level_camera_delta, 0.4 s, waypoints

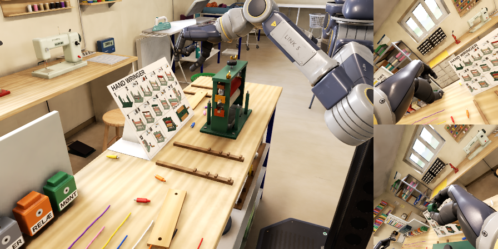R 172 177 1279, -59 0 -81, -81 1 59, 16, tips 14 31 124, 22 63 125, 6 59 125, -10 43 56, -22 41 51. L -4 214 770, -39 91 16, 84 43 -34, 21, tips 15 -22 124, 15 -72 125, 7 -44 74, -10 -41 65, -22 -39 59. Base. Camera 600, 0 47 88, 100 0 0

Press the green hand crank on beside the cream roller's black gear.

R500500500500500500485t503528489i498481492m500489495r500500500l501499501 L499500499500500500499t500501500i500500500m500500500r500500500l500500500 B490426480
